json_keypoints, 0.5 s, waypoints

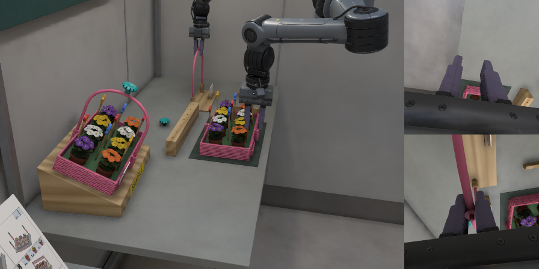R 595 -388 250, 0 18 -98, -100 0 0, 17. L 239 459 282, 0 0 -100, 100 0 0, 30. Base. Camera 154 1691 834, 17 -88 -43, -98 -21 3
{"right": {"points": [594.8, -409.5, 368.2, 613.3, -388.1, 250.1, 576.6, -388.2, 250.0]}, "left": {"points": [238.8, 459.3, 401.8, 263.8, 459.2, 281.8, 213.4, 459.2, 281.8]}, "base": [0.0, 0.0, 0.000]}

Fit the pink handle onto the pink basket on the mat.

{"right": {"points": [595.2, -408.1, 406.4, 604.9, -387.8, 288.1, 584.9, -387.8, 288.2]}, "left": {"points": [238.9, 459.1, 401.7, 264.0, 459.0, 281.7, 213.6, 459.0, 281.8]}, "base": [0.2, 0.3, 0.000]}
